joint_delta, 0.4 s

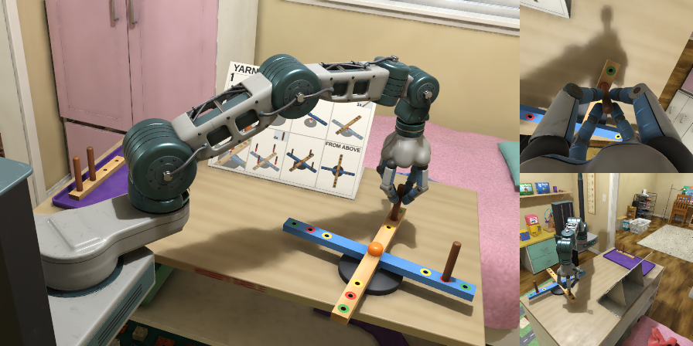R joints 32 17 56 45 4 73 69, 553 -508 131, 4 -8 -100, -53 -85 4, 19, tips 0 -19 157, 20 0 158, 0 18 158, -18 0 157. Torso joints 584. Base. Camera -529 -485 773, 82 24 -51, 32 -95 7

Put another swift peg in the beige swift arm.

R500500500500500500500517t500492500i508500500m500509499r490500501 B500500500
